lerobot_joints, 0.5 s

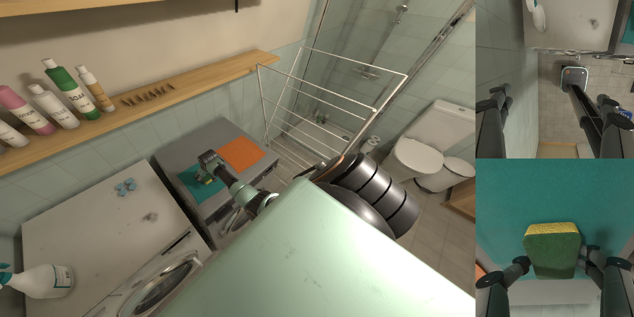R joints 17 2 72 1 -68 -90, 597 -252 29, 36 -1 -93, 0 100 -1, 57, tips 0 -38 145, 12 36 146, -12 36 146. L joints 17 135 134 -45 75 -60, 314 327 506, 0 0 -100, 0 -100 0, 126, tips 0 75 145, 12 -74 147, -12 -74 147. Torso joints 877. Camera 109 -51 783, 46 -43 -78, -68 -74 0
{"right_j1.pos": 17.5, "right_j2.pos": 1.6, "right_j3.pos": 72.3, "right_j4.pos": 1.2, "right_j5.pos": -68.5, "right_j6.pos": -90.2, "right_grip.pos": 46, "right_thumb_x.pos": 0.0, "right_thumb_y.pos": -38.1, "right_thumb_z.pos": 145.4, "right_index_x.pos": 11.5, "right_index_y.pos": 36.4, "right_index_z.pos": 146.2, "right_middle_x.pos": -11.5, "right_middle_y.pos": 36.4, "right_middle_z.pos": 146.2, "left_j1.pos": 16.8, "left_j2.pos": 134.7, "left_j3.pos": 133.6, "left_j4.pos": -44.7, "left_j5.pos": 75.3, "left_j6.pos": -59.6, "left_grip.pos": 100, "left_thumb_x.pos": 0.0, "left_thumb_y.pos": 75.1, "left_thumb_z.pos": 145.4, "left_index_x.pos": 11.5, "left_index_y.pos": -74.1, "left_index_z.pos": 146.5, "left_middle_x.pos": -11.5, "left_middle_y.pos": -74.1, "left_middle_z.pos": 146.5, "t1.pos": 876.8}

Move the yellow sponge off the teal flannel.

{"right_j1.pos": 17.2, "right_j2.pos": 1.7, "right_j3.pos": 78.0, "right_j4.pos": 1.2, "right_j5.pos": -73.8, "right_j6.pos": -90.1, "right_grip.pos": 29, "right_thumb_x.pos": 0.0, "right_thumb_y.pos": -29.7, "right_thumb_z.pos": 144.4, "right_index_x.pos": 11.5, "right_index_y.pos": 29.4, "right_index_z.pos": 146.2, "right_middle_x.pos": -11.5, "right_middle_y.pos": 30.4, "right_middle_z.pos": 146.2, "left_j1.pos": 16.9, "left_j2.pos": 134.6, "left_j3.pos": 133.6, "left_j4.pos": -44.8, "left_j5.pos": 75.3, "left_j6.pos": -59.5, "left_grip.pos": 100, "left_thumb_x.pos": 0.0, "left_thumb_y.pos": 75.1, "left_thumb_z.pos": 145.4, "left_index_x.pos": 11.5, "left_index_y.pos": -74.1, "left_index_z.pos": 146.5, "left_middle_x.pos": -11.5, "left_middle_y.pos": -74.1, "left_middle_z.pos": 146.5, "t1.pos": 876.8}
